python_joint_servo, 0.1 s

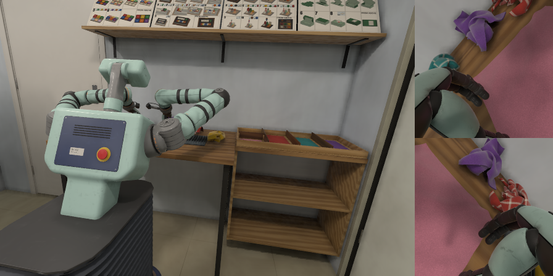R joints 134 67 -81 128 112 -102 124, 514 -91 893, -2 1 -100, 100 -1 -2, 49, tips 12 9 104, 18 70 105, 3 70 105. L joints 116 63 -60 128 117 -121 130, 513 92 892, -2 0 -100, -100 1 2, 50, tips 13 -8 104, 18 -70 105, 3 -70 105. Torso joints 58. Base. Camera -561 -466 1158, 96 13 -27, 15 -99 6
right.servo_j([2.339, 1.175, -1.421, 2.234, 1.955, -1.783, 2.163])
right.gripper.move(0.049)
right.move_thumb(0.012, 0.009, 0.104)
right.move_index(0.018, 0.070, 0.105)
right.move_middle(0.003, 0.070, 0.105)
left.servo_j([2.029, 1.105, -1.051, 2.232, 2.037, -2.115, 2.269])
left.gripper.move(0.050)
left.move_thumb(0.013, -0.008, 0.104)
left.move_index(0.018, -0.070, 0.105)
left.move_middle(0.003, -0.070, 0.105)
torso.move(0.058)
base.move(0.000, 0.000, 0.000)

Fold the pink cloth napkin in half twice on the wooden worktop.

right.servo_j([2.400, 1.169, -1.445, 2.369, 1.988, -1.804, 2.320])
right.gripper.move(0.051)
right.move_thumb(0.012, 0.008, 0.104)
left.servo_j([2.105, 1.116, -1.107, 2.367, 2.092, -2.119, 2.426])
left.move_middle(0.003, -0.071, 0.105)
